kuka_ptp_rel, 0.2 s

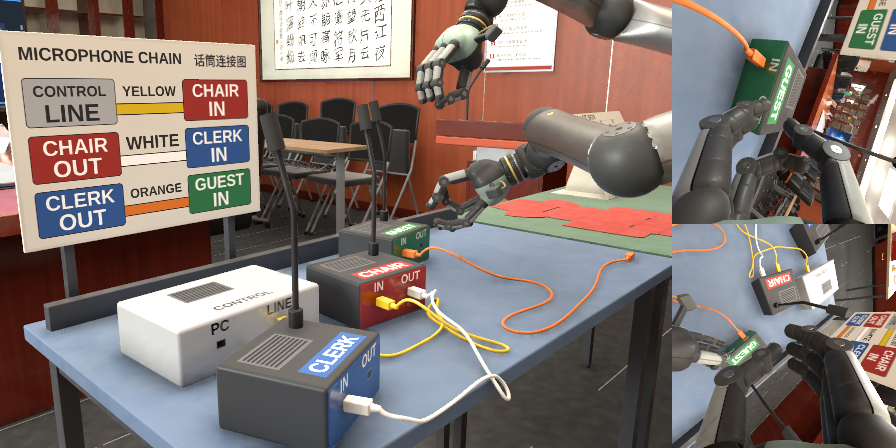R joints 108 18 -86 69 -65 18 103, 693 39 1117, 28 55 -78, 59 55 60, 4, tips 0 -12 145, 23 10 147, 0 10 147, -23 10 147. L joints 66 9 -76 86 -51 -83 -48, 700 -33 900, 86 12 -49, 48 11 87, 29, tips 0 8 145, 23 -23 147, 0 -39 147, -23 19 112. Torso joints 660. Base. Camera 496 1141 1135, 33 -92 -22, -94 -33 0

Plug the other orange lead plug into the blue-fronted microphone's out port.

R: PTP_REL {A1 -0.01, A2 0.16, A3 0.32, A4 0.10, A5 -0.15, A6 0.39, A7 0.27}
R: GRIP(4.2)
L: PTP_REL {A1 3.70, A2 4.21, A3 -4.09, A4 3.84, A5 2.88, A6 9.92, A7 -1.62}
L: GRIP(29.1)
